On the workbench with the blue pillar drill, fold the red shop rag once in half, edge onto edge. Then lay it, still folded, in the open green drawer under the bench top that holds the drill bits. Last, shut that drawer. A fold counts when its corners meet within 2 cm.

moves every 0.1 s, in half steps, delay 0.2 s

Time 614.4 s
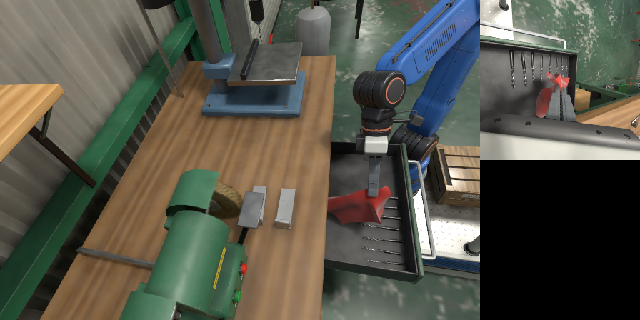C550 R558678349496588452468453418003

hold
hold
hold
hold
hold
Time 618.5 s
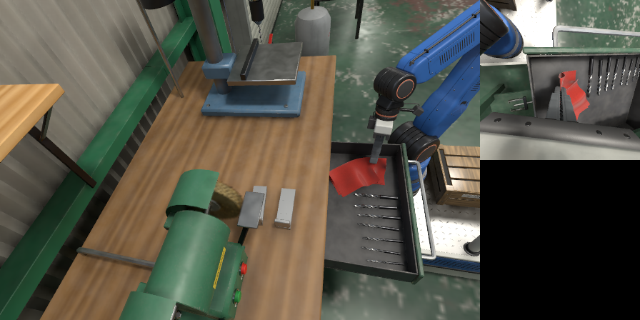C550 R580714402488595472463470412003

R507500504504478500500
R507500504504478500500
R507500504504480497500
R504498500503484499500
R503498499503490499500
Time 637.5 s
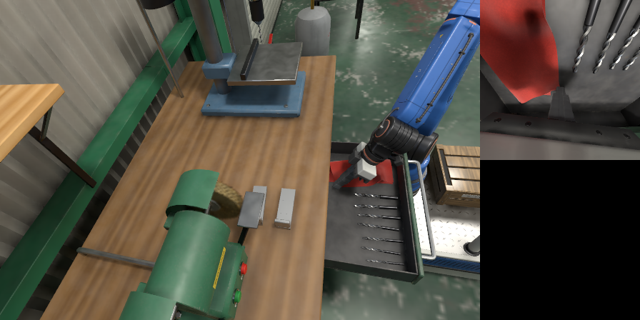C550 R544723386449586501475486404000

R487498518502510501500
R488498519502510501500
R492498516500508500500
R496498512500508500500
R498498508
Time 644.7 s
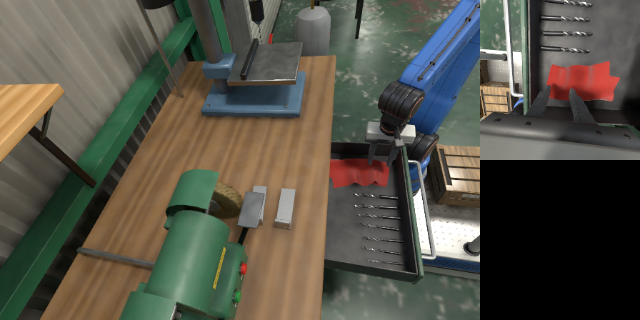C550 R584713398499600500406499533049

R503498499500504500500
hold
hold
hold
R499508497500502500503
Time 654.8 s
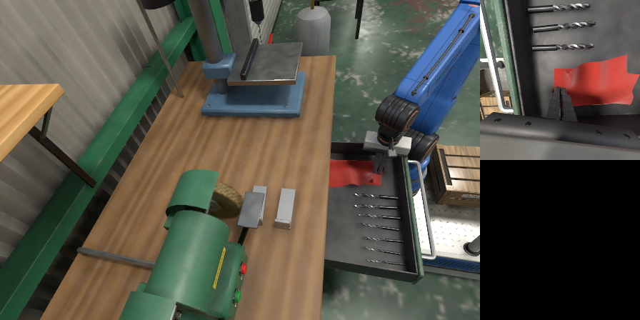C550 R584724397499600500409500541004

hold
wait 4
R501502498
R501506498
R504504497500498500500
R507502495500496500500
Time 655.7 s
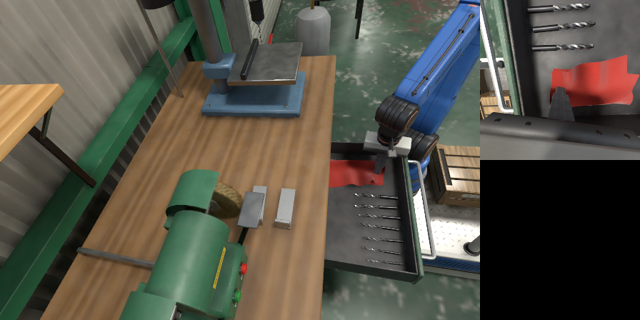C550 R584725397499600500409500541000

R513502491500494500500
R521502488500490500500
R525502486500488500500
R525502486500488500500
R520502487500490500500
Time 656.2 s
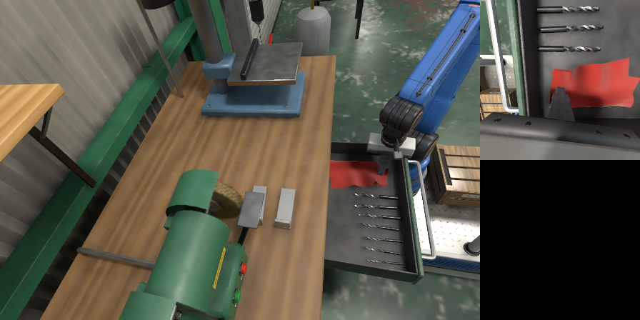C550 R587725396499600500406499535000

R513498491500492500510
R507482495499492497507
R501464498499490497511
R496452500503482499500
R492454498504474500515
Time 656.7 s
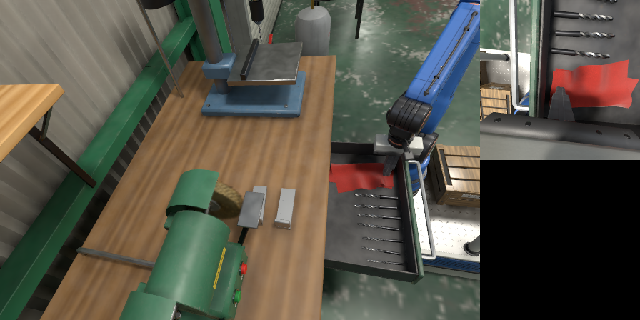C550 R590722394500600500404500527000

R488466496504468502500
R484478496505466503503
R484488496508464502500
R482492496508464502503
R482492496505464503500
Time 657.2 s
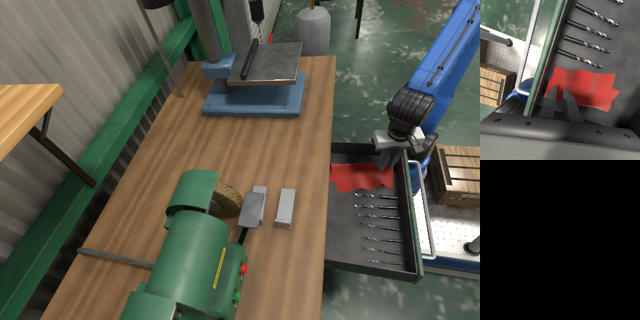C550 R587714393498600503400498500018

R484492496505464503503
R484492496507464504500
R482492496507464504504
R482492496505464503500
R484492496505464503503
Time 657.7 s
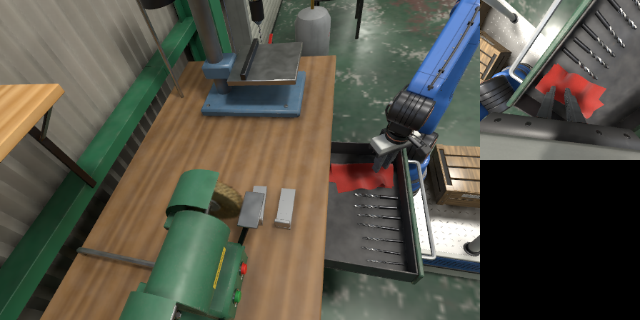C550 R582712393494600508406497466028

R484492496505464503500
R482492496507464504503
R482494496507464504500
R482494496505464503503
R482494496506464505500
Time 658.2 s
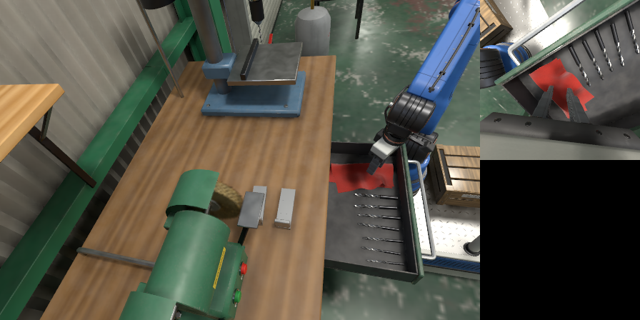C550 R577711392488599510423497436034

R479494496505464507503
R477496497505464507500
R476496499504466509503
R476498499504466511500
R475498501504464511500
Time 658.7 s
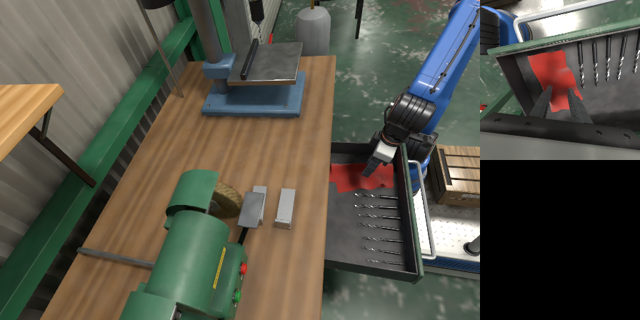C550 R572710391481598510446498416040

R473500500504466513500
R470502501504466515504
R470502501502466514500
R470502501502466514500
R470502501503466517500
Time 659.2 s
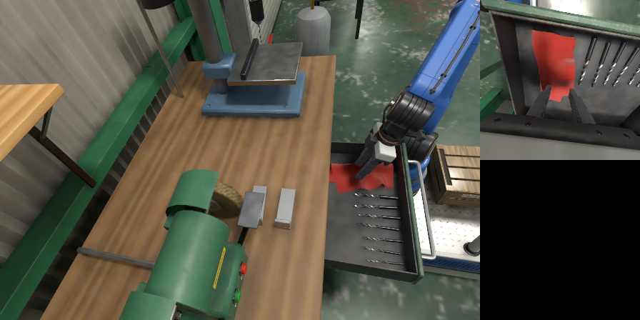C550 R563711391467594504480497402047

R470502503503468517505
R472502502501468516500
R470502501501466516500
R469504500501466516500
R469508500501466516500
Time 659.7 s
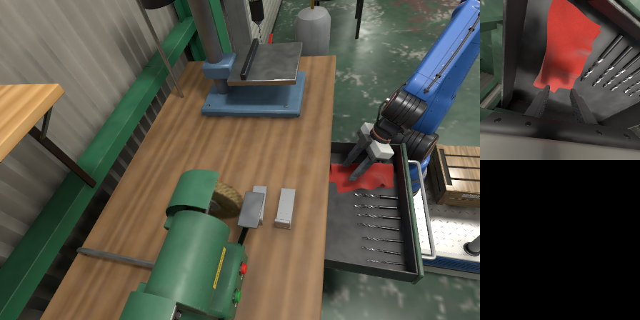C550 R555713392455589492512497401052

R468514497499468515500
R467516495497472514500
R471516495496476512500
R477512497497482510500
R485508499499490506500
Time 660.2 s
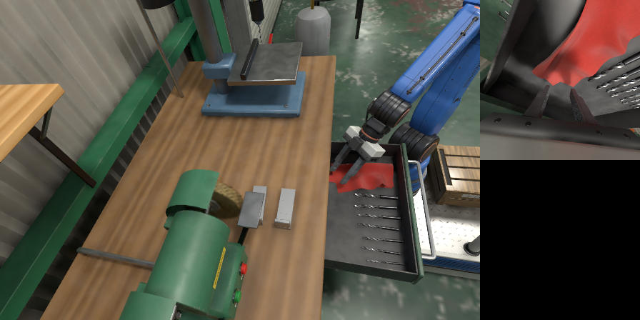C550 R546717391448582477541500409052

R492502498498496504500
hold
R501498498
hold
hold
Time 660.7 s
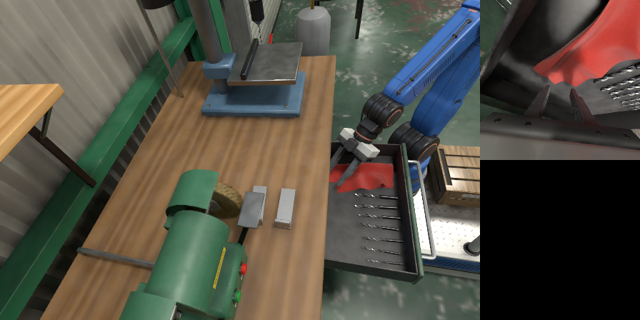C550 R543718391447580472547500412052

R501496498500500500509
R503500495502498501500
R504502491502494501500
R505504489501494498500
R505504489500494500500
R505504489500494500500
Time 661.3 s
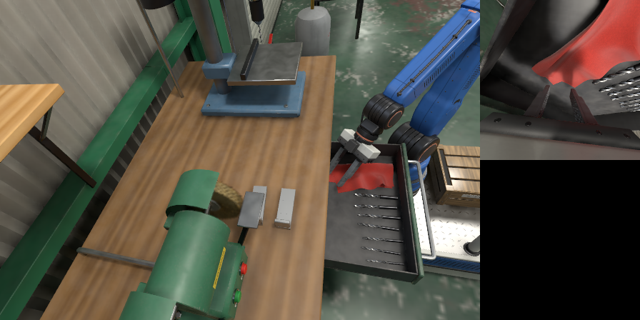C550 R543719390447580471548500412052

R506504492500496500500
R503506495
R501508498
R501510498
R503508499
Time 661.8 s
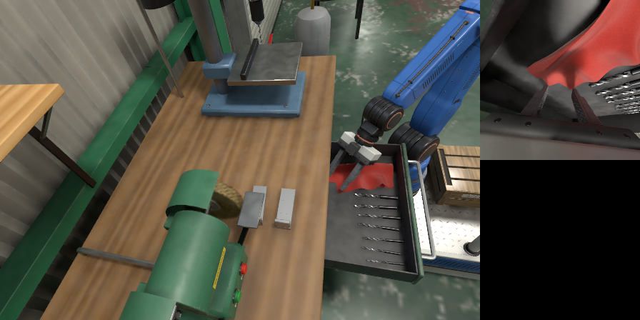C550 R544721388449580469552500414061

R501506498
R501506498
R501498498
hold
hold
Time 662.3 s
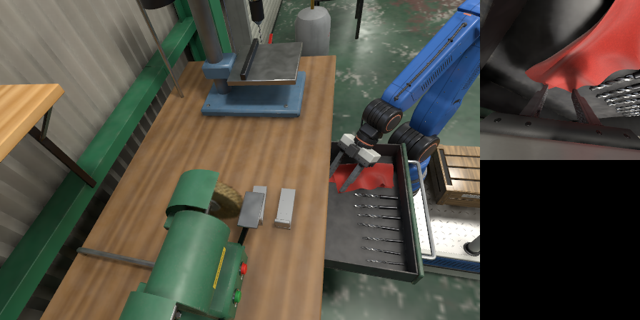C550 R544723388448580469552500415061

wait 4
R500500500
hold
hold
R500502500500500500492
R499502502500500500490
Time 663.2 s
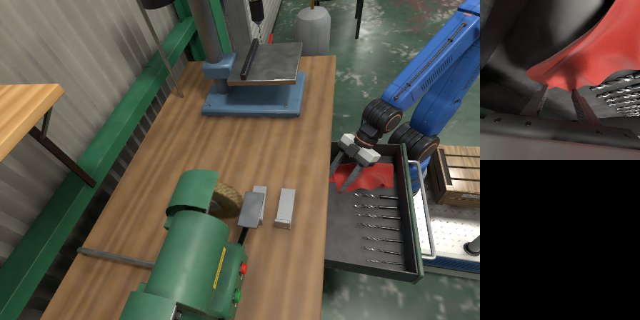C550 R544723388449580469552500415061

R498502504503500499490
R498502504
R498502504500500500490
R497502505500500500490
R496502507502500501490
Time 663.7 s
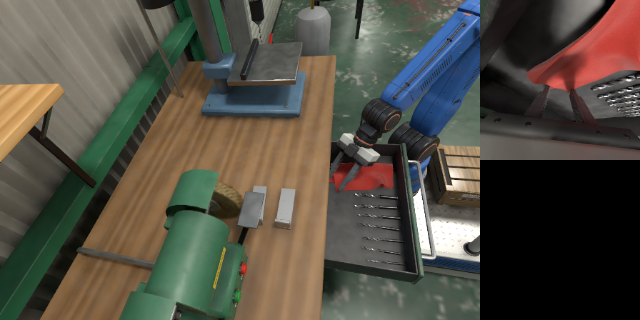C550 R544723389449580469552500415041

R496502507503500499490
R496502507501500498490
R495502506
R496502507502500501494
R497502505
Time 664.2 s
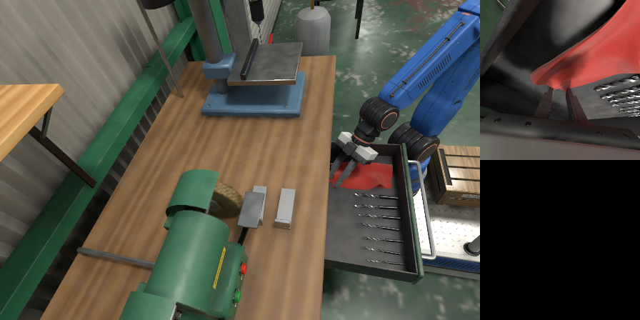C550 R543723391449580469552500415031

hold
hold
R500502500
hold
hold
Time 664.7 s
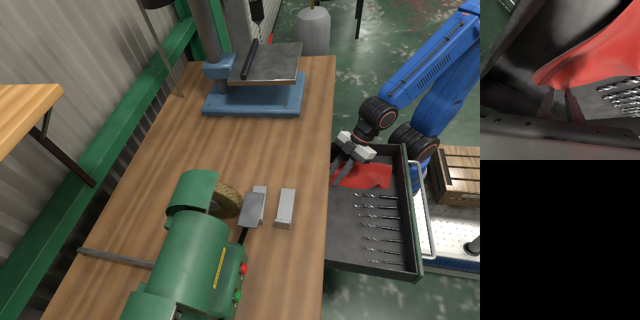C550 R542723392448580469552500415025

hold
hold
R500502500501500498494
hold
hold
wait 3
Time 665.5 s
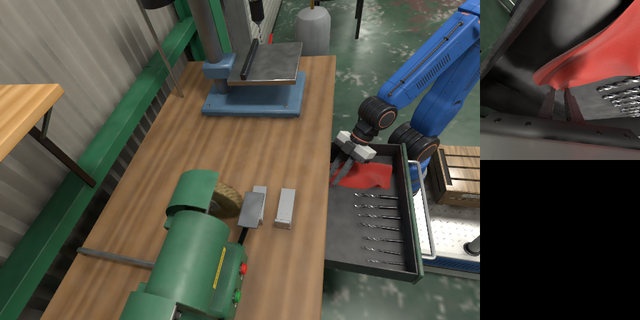C550 R542723392449580469552500415020

R501502498500500500493
hold
hold
hold
R501502498500500500496
hold
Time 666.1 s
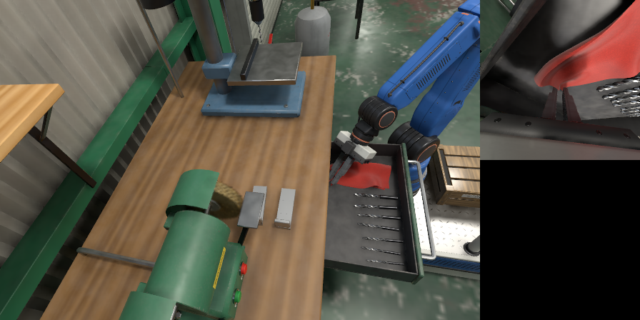C550 R542723392448580469552500415013

hold
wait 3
R501496498
R501490498503500499506
R503482499
R506476501500500500512
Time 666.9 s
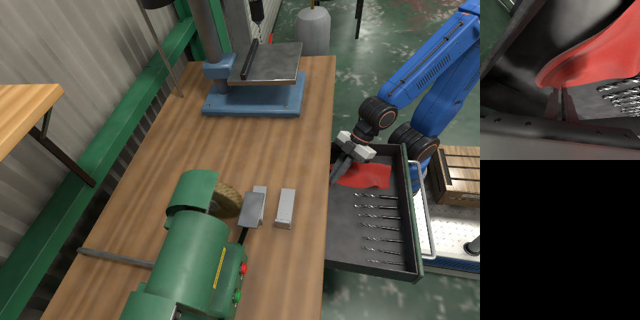C550 R542723392448580469552500415008

R516472499
R526470497
R534472495
R533476492
R521486495
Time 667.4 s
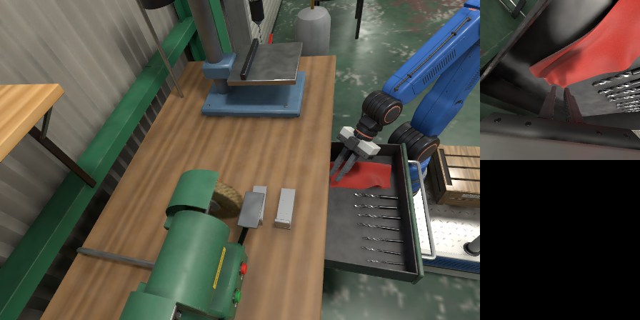C550 R544718392448580469552500415020

R508494497
hold
hold
R501498498500504500500
R501498498500510500500
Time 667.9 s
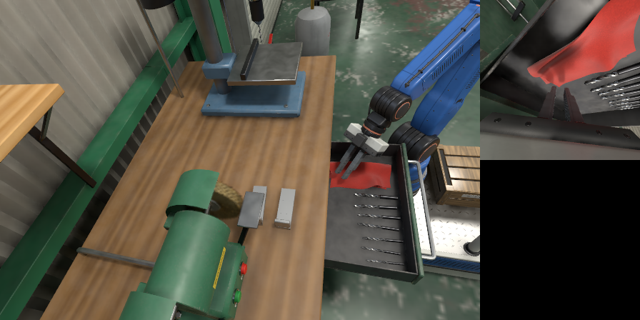C550 R550715391448580469552500415020

R503498499502520501500
R502496501501526503500
R500496500498530504500
R500498500498534504500
R502498501500536504500
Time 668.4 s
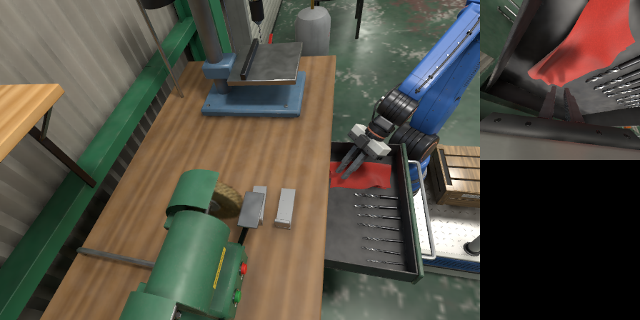C550 R550715392443579478538501407020

R502496501500538504503
R502496501498538504500
R499498502498538504500
R500498504501538503500
R500498504501536503500
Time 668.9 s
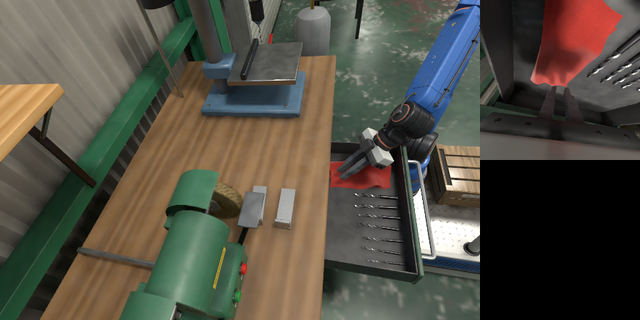C550 R550715392437577496508501400020

R498498504501536503500
R497500505501538503500
R496502507503538504500
R494502508503536504500
R494502508504536502500
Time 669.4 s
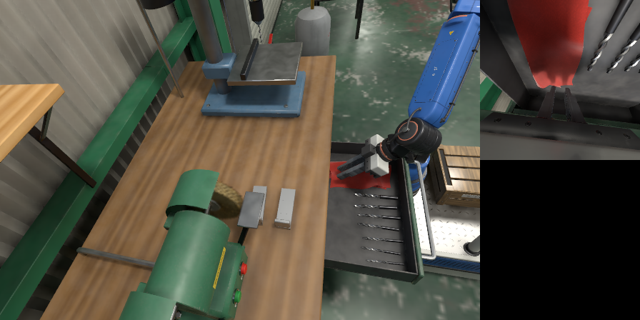C550 R549715394437576518473501404023

R494502508504538502500
R491500509504538502500
R490502511504536502500
R491502509504536502500
R492502507506536501500
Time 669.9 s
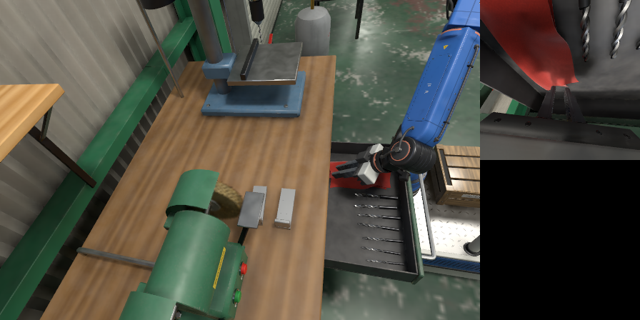C550 R547716397446574541442502419023

R494500508506534501500
R494500508504530502503
R497498505501520503500
R499498502502512501500
R501498503502506501500
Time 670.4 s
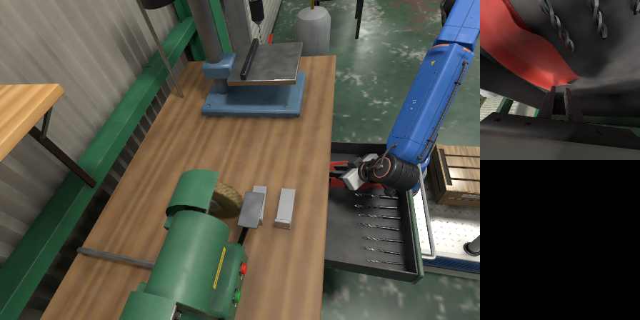C550 R544717399462571559418504443023

R499498502500504500500
hold
hold
hold
R500498500
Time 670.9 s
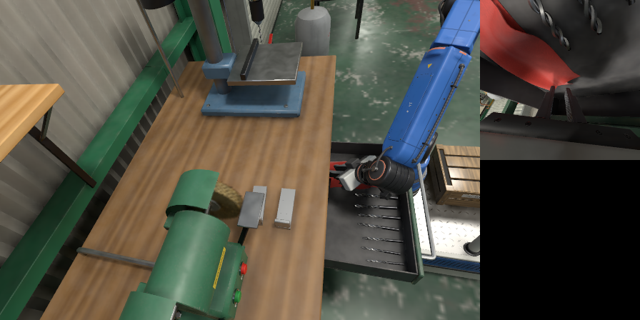C550 R544717400465571561416504447026

R498500504
R497502505
R496504507
R496504507
R496504507501500503500
R497504505
R497504505
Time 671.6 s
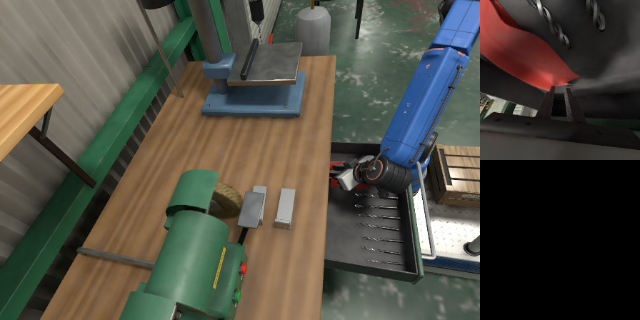C550 R543718401465571561416504447026

R497504505
R498504504
R499504502
R500504500
R500504500
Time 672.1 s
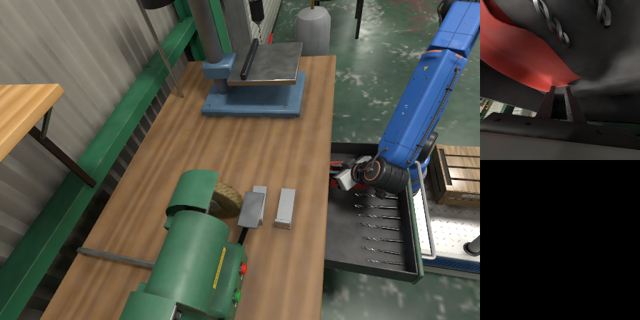C550 R542720403464570561416503447026

R500506500
R502506501
R503506499
R500496500500500500497
R502496501
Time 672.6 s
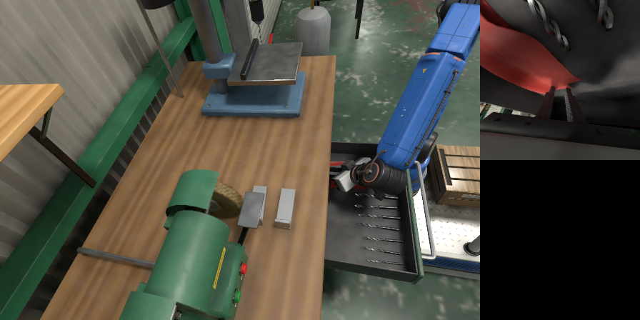C550 R542722403464570561415503447026

R502498501
R503498499500500500509
hold
hold
R500500500
hold
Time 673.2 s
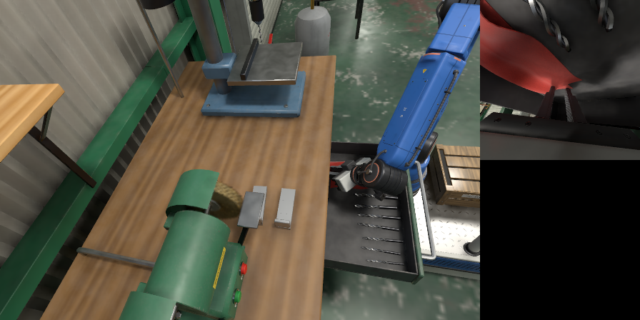C550 R542722403464570562416504447026

hold
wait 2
R503502499502500496500
R501502498504500493500
R500502500
hold
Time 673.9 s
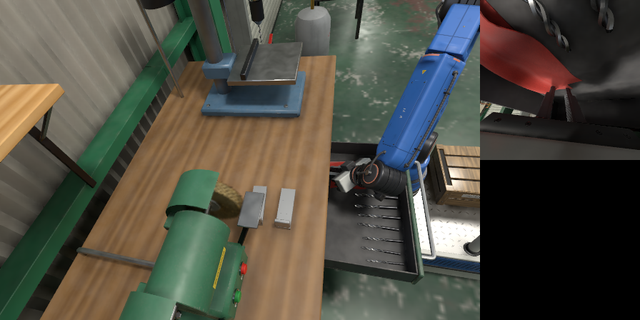C550 R542722403465570563416506447025

hold
R502496501500500500500
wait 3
R501498498
R501498498500500500503
R502500501499500502500
R502502501496498503507
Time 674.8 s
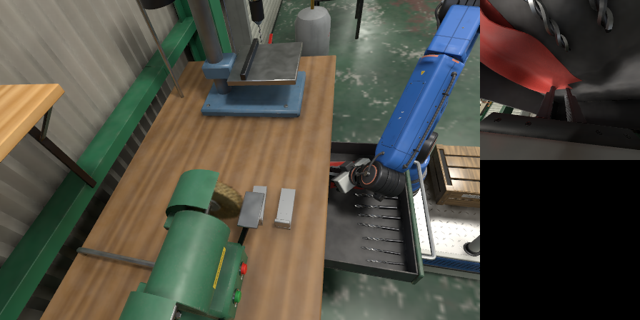C550 R542722403466570563416507447025

R501502503497488501500
R500502504500480500504
R502502505500478500500
R502502505498480499504
R502502505498482499500
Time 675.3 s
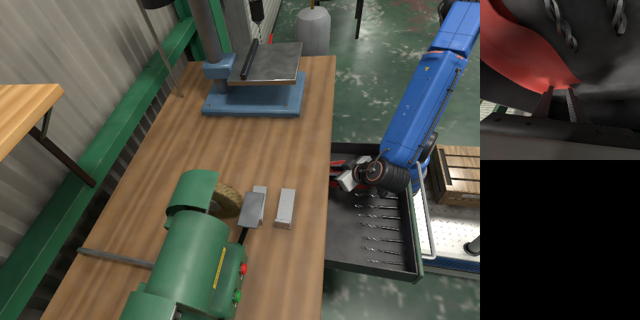C550 R541722403459570559421506439036

R502502505500484500500
R502502505500484500500
R502502505498486499500
hold
hold
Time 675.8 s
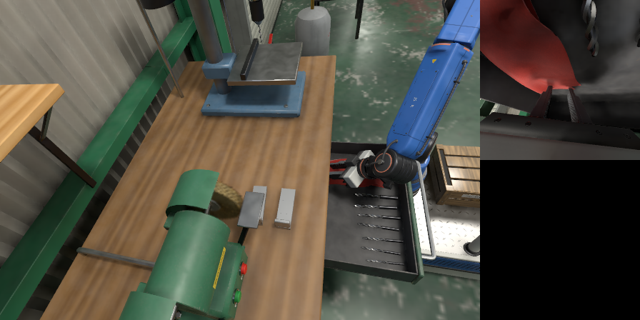C550 R541722404450570551432504427039

hold
hold
R501496498500500500500
hold
R502498501
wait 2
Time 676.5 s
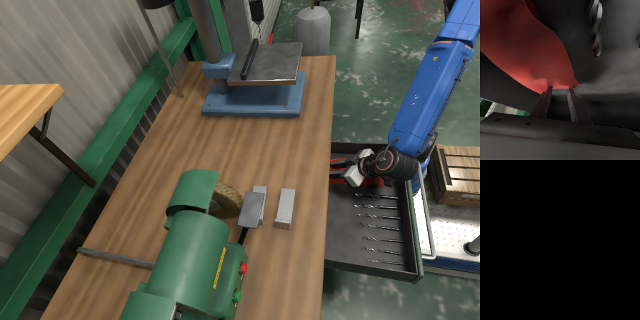C550 R541722404449570550433504426039

hold
R500498500500500500503
hold
R502498501500498500506
R501500503500492500500
R502500505500486500504
R501500507500484500500
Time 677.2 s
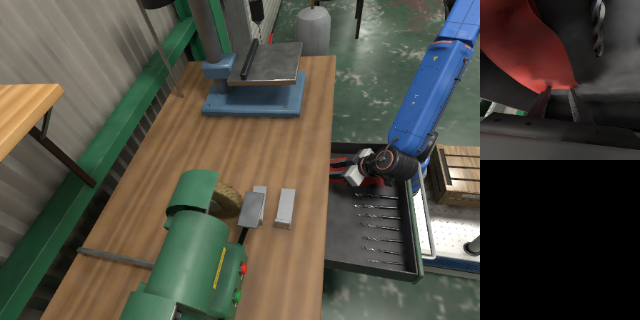C550 R541722404448570549434504425045

R500500504500484500504
R500500504500484500500
R500500504500486500500
R501500507500486500500
R501500507500488500500
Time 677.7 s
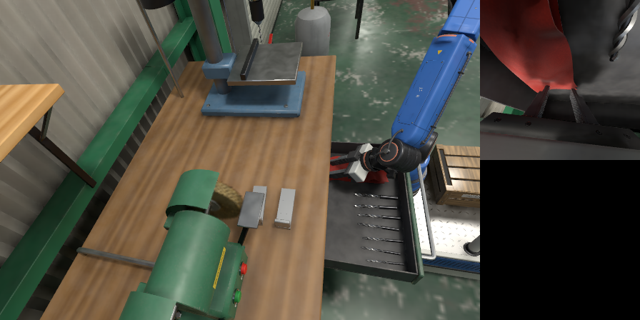C550 R541723406442570541445503416053

hold
hold
R501500498501498498500
hold
hold
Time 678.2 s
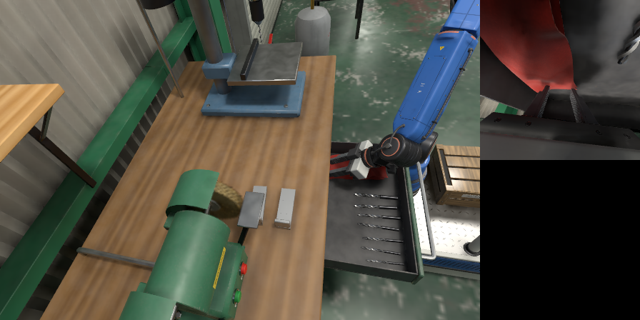C550 R541723407439570537451503413053

R500500500498500499500
hold
R500502500500494500500
R498500499500490500500
R497500501500488500500
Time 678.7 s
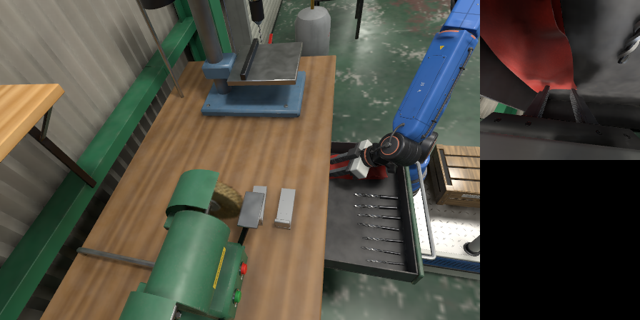C550 R541723407439570536452503413053

R497500501500486500500
R497500501500486500500
R497500501500488500500
hold
hold
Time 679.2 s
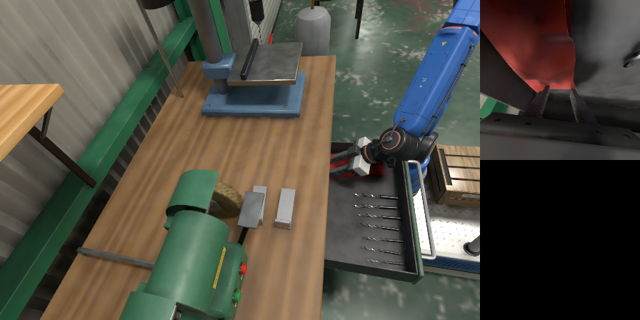C550 R540723407435570529462503408053

R500500500500498500500
hold
hold
hold
R501500498500506500500
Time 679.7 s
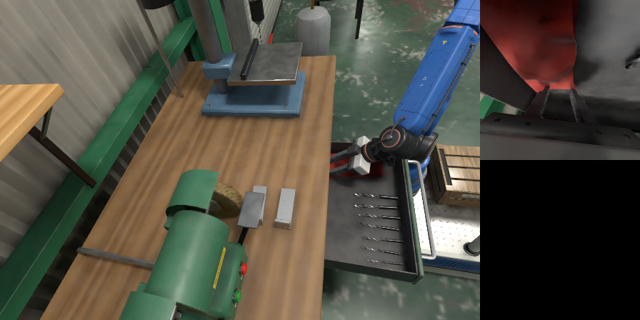C550 R540723407434570527464503407053

R504500497500512500500
R505500498500514500500
R505500498498514499500
R505500498498514499500
R505502498501514498500
R505502498501514498500
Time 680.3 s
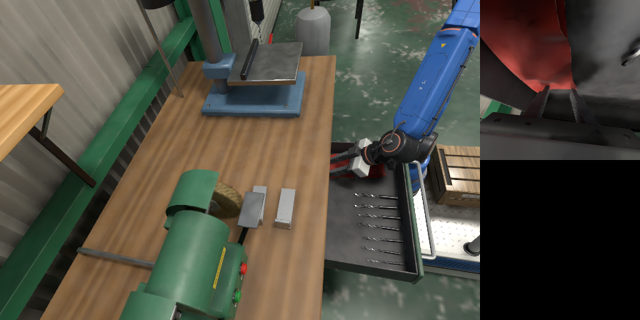C550 R541723407437570533456502410053

R505502498500514500500
hold
hold
hold
R501496498
